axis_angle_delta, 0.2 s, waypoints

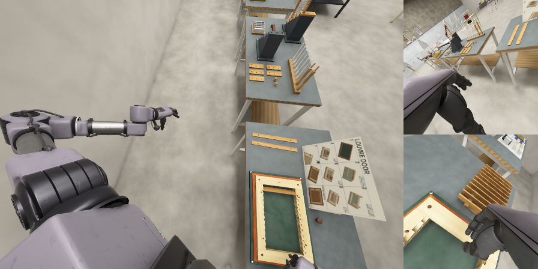R 275 -492 92, 35 22 -91, -74 -53 -42, 14, tips 15 32 124, 22 61 126, 5 61 126, -11 40 66, -27 37 59. L 362 437 260, 0 0 -100, -100 0 0, 96, tips 15 12 123, 26 -105 124, 5 -106 125, -16 -106 122, -40 -102 103. Base. Camera 204 40 954, 30 27 -92, 67 -74 0

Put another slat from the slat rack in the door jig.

right position: -4.6 -3.1 0.0; rotation: -0.46 0.89 0.00 4.0; gripper: 1.4; thumb: 0.0 0.0 0.0; index: 0.0 0.0 0.0; middle: 0.0 0.0 0.0; ring: 0.0 0.0 0.0; little: 0.0 0.0 -0.1
left position: 0.0 0.0 0.0; rotation: 0.95 -0.22 0.21 0.1
base: 0.0 0.0 0.0
